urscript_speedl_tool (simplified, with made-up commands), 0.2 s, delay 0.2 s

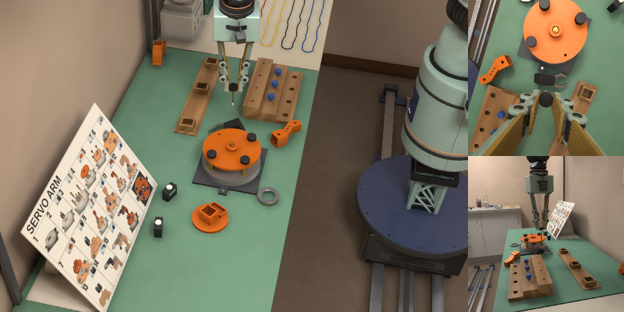R 41 1154 1450, 0 100 1, -100 0 -1, 24. Base. Camera 1339, 3 71 71, 100 -4 0

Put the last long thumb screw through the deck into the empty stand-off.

speedl(in_tool([0.086, 0.046, 0.000, -0.01, -0.02, -0.66]), a=5)
rq_move(235)
set_base([0.000, 0.000, 0.00])
